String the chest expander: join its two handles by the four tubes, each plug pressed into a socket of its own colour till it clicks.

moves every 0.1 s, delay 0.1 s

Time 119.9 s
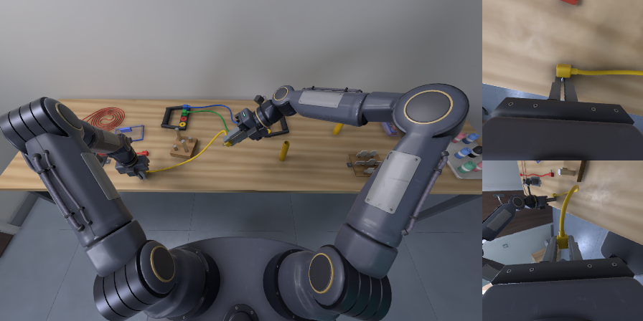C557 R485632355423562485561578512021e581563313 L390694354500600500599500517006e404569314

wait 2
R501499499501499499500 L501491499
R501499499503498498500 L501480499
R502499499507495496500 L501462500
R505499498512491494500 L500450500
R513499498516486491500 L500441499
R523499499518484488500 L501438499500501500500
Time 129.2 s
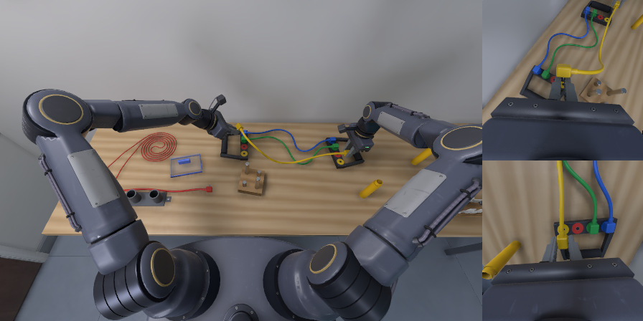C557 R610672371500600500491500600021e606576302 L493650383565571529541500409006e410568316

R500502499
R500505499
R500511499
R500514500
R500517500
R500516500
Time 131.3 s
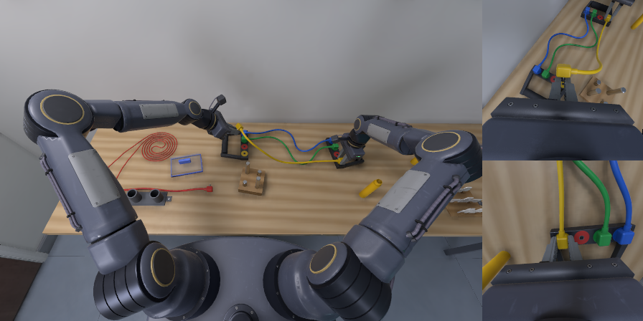C557 R611688373501600500491500600021e607585308 L493650384565571529541500409006e411568318

R500509499
R500501499
R500499499
L500498499
hold
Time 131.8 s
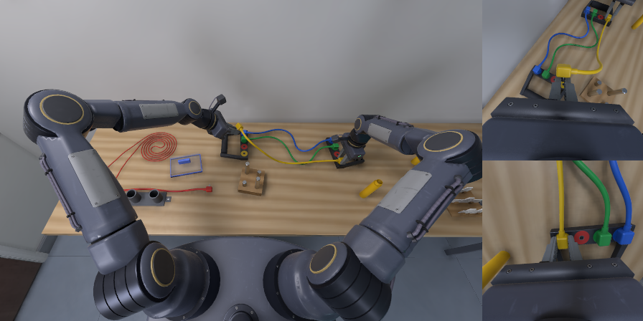C557 R610687372500600500491500600021e607584307 L493650383565571529541500409006e410568317

hold
R499499498500500500513
hold
hold
hold
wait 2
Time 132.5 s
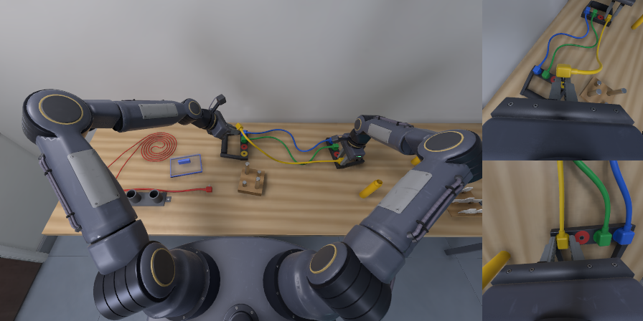C557 R610687371500600500491500600033e607584306 L493650383565571529541500409006e410568316

R500499500
hold
R499496499
R499485499
R499472499e500487493
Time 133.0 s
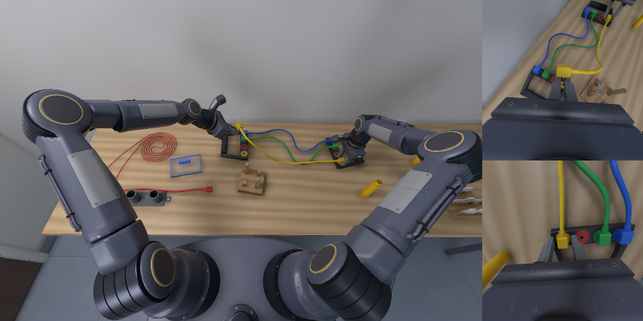C557 R610686371500600500491500600034e607584306 L493650383565571529541500409006e410568316

R499456500e499480489
R496446499500501501500
R484438502499505503500
R470436504497510506500
R453437507494515509500
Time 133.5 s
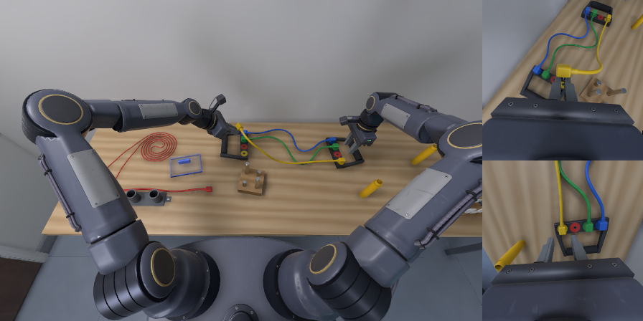C557 R606661372497600499496501600034e605572301 L493649383565571529541500409006e410568316

R440440509492520511500
R431447510491523512500
R430458510489523512500
R430475510488522512500
R432490510487522511500
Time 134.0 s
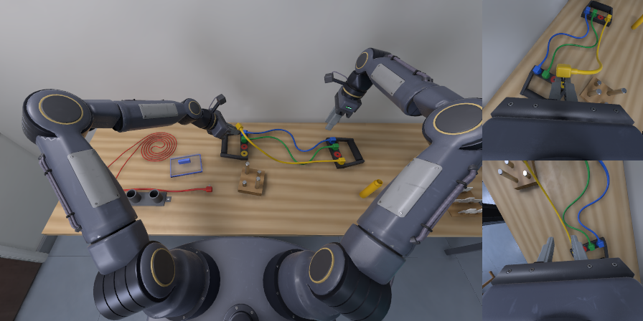C557 R574634378476596489531518593034e594564305 L493650383565571529541500409006e410568316

R430498510486522510500
R432500510486521510500e480519526
R433500509485521509500e479521526
R433500509484520509500
R432499510483519508500
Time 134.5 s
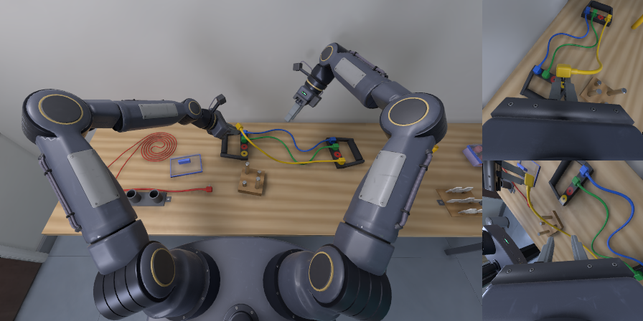C557 R538633383453586478557548567034e582571318 L493650383565571529541500409006e410567316

R432501510482519508500
R434506506483517507500
R439511502486513506500
R452517496491508504500
R465521492496504502500
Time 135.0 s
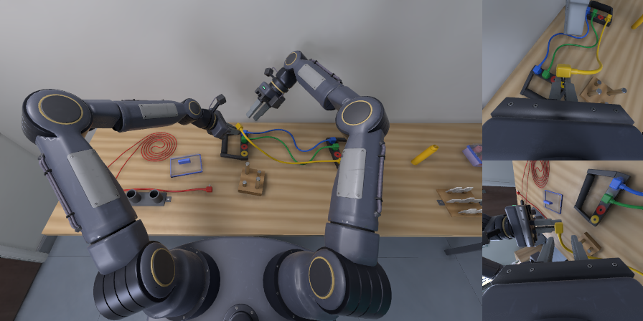C557 R504636387436572471564570532034e567582329 L493650383565571529541500409006e410567316

R478520491
R486515493500501500500
R492509495
hold
hold
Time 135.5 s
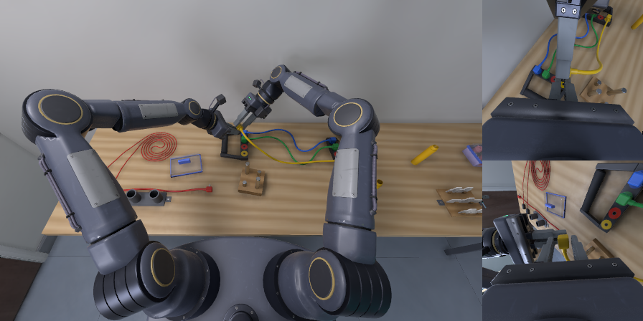C557 R495645384435570471564571528034e564585331 L493650383565571529541500409006e410567316

R501499499
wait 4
R501500498
hold
hold
hold
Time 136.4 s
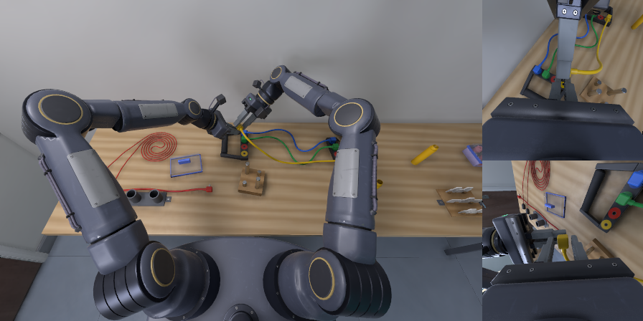C557 R495645384435570471564571529034e564585331 L493650383565571529541500409006e410567316

R501499499500500500466
hold
hold
hold
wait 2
R500499498
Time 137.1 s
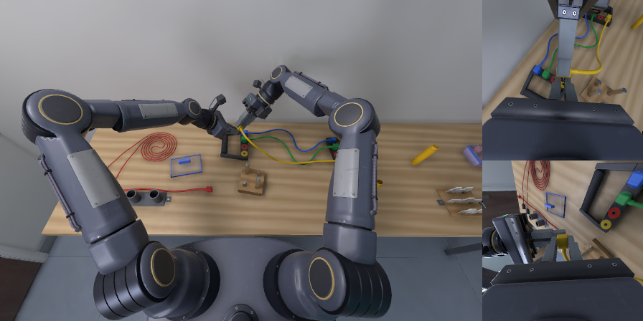C557 R495645384435570471564571529021e564585331 L493650383565571529541500409006e410567316

hold
hold
L500499499500500500524
hold
hold
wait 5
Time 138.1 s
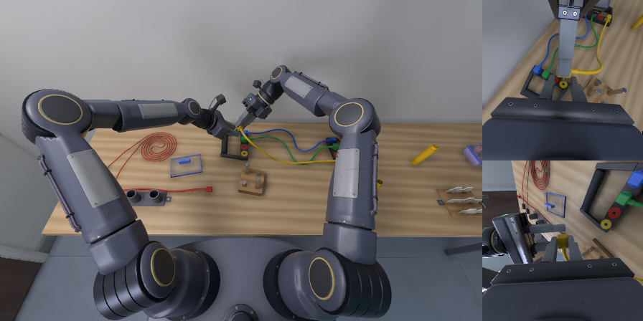C557 R495645384435570471564571529021e564585331 L493650383565571529541500409030e410567316

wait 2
L497496497
L492490495
L486483493500499500500
L481480490499499501500
R501499499504497499500 L476481488494495503500
R502499499509492497500 L473486486487489505500
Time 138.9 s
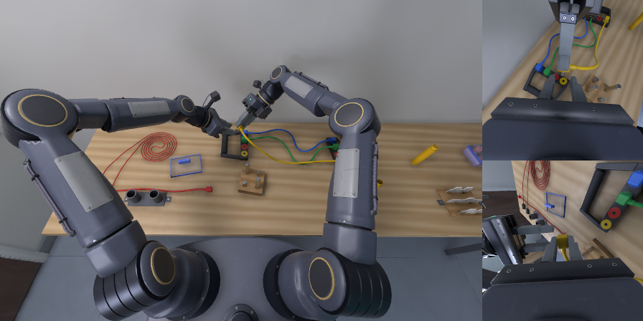C557 R495645384435570471564571529021e564585331 L488644380564571529541500409030e407563311

R503499498516486494500 L469489482481483508500
R505499498522480490500 L463490479477477511500
R506499498525475488500 L459489477476473514500
R506499498524472486500 L457489476477471515500
R506499498521471485500 L457489477480470515500
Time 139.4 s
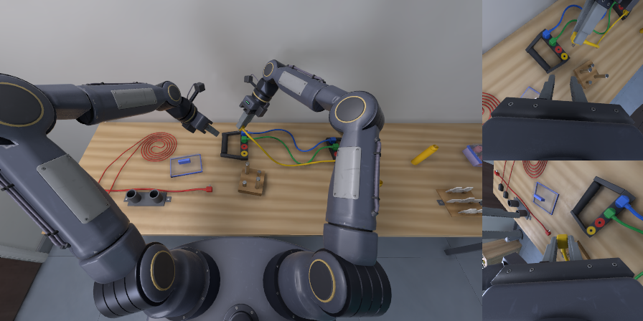C557 R497645384453585479558549565021e561577328 L470638371543588520570481431030e415547298

R505499498520470484500 L457489477482469517500
R506502498518469484500 L458489477484469518500
R506506498515469483500 L462490478487471517500
R505517498511473484500e485500501 L469493483490477514500
R503532498507481488500 L481495489494485510500
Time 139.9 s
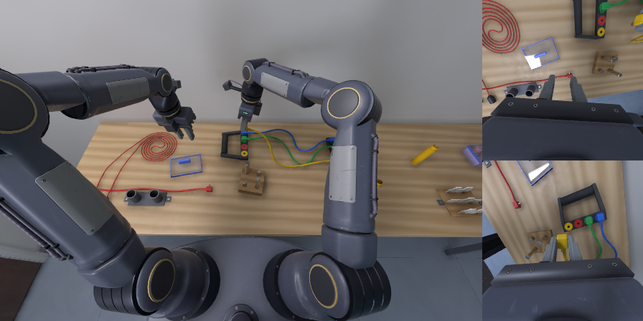C557 R500646383487599494519509598021e552568325 L449632360509599505598492484030e424538290

R503545499504488493500 L491498494497492506500
R502549499 L497499497
R501543498
R501532498
R501519499
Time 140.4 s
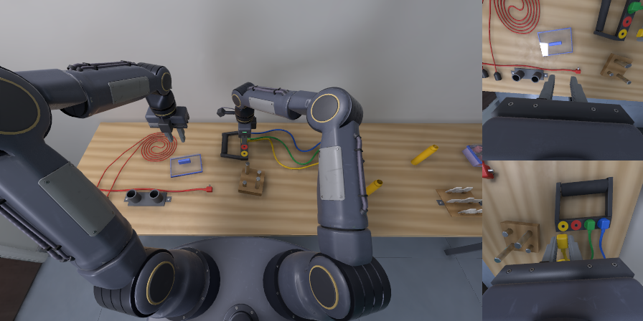C557 R501667383500600499500501600021e548576329 L443631357499600500600501499030e426537289

R500508499
R500502499
hold
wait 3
L502500499
hold
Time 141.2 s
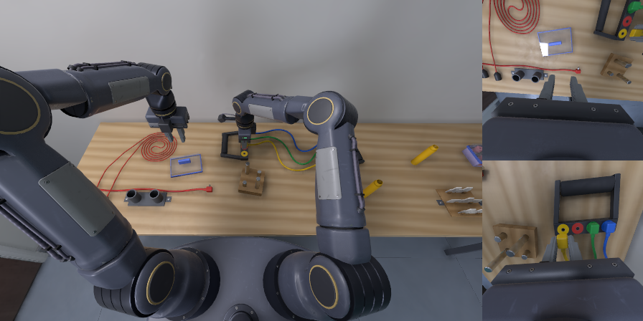C557 R501673383500600499500501600021e547579330 L443631357499600500600501498030e426537289

hold
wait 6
R501502499
R501506499
R501511500501500499500
R501515500
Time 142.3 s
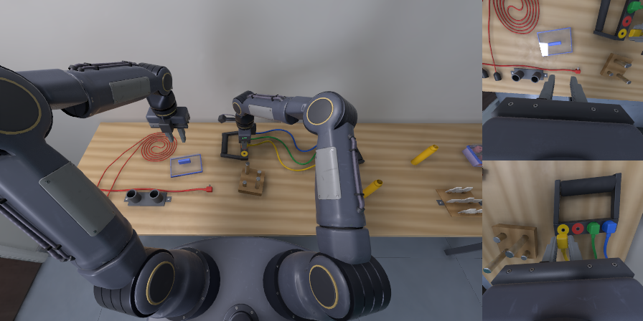C557 R501673383500600499500501600021e547579331 L444632357499600500600501498030e426537289

R501517499
R501517499
R501514499
R500511499
R500510499
